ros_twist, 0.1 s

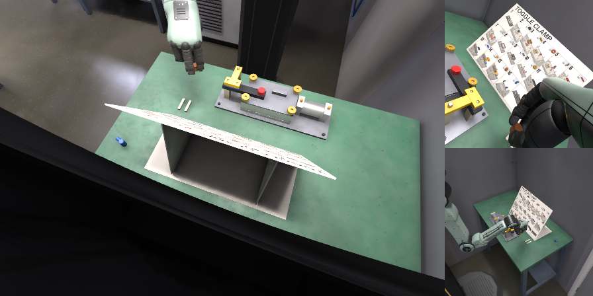R 506 -94 955, 2 0 -100, 93 37 2, 8, tips 19 41 148, 31 67 149, 7 70 149, -13 51 67. Base. Camera 914 135 1405, -37 -14 -92, -33 94 -1

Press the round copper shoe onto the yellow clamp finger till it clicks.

twist: {linear: {x: -0.093, y: 0.161, z: -0.009}, angular: {x: 0.03, y: -0.01, z: 0.11}}
gripper: {position: 0.000}
thumb: {thumb_x: 0.000, thumb_y: 0.000, thumb_z: 0.000}
index: {index_x: 0.000, index_y: 0.000, index_z: 0.000}
middle: {middle_x: 0.000, middle_y: 0.000, middle_z: 0.000}
ring: {ring_x: 0.000, ring_y: 0.000, ring_z: 0.000}
cmd_vel: {linear: {x: 0.000, y: 0.000}, angular: {z: 0.00}}
